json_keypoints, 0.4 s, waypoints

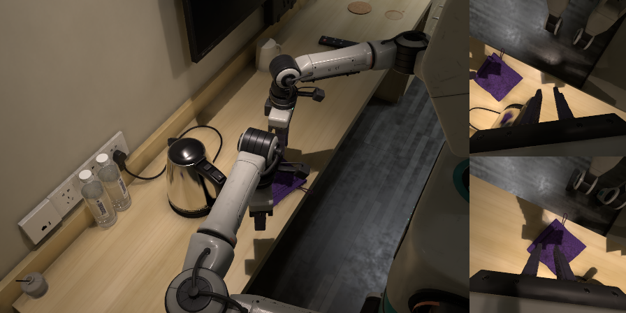R 517 -240 859, 0 0 -100, -27 96 0, 30. L 435 17 907, 4 -5 -100, -56 83 -6, 30. Camera 151 481 1739, 39 -53 -75, -84 -54 -5
{"right": {"points": [517.0, -240.0, 979.0, 523.7, -264.3, 859.0, 510.0, -215.7, 859.0]}, "left": {"points": [431.1, 23.5, 1026.6, 421.4, 37.9, 905.3, 449.4, -3.3, 908.4]}}

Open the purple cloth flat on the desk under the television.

{"right": {"points": [526.3, -183.8, 956.9, 535.6, -207.1, 836.9, 516.8, -160.3, 837.0]}, "left": {"points": [424.9, 55.4, 1032.0, 413.0, 77.4, 912.0, 435.9, 33.1, 912.0]}}
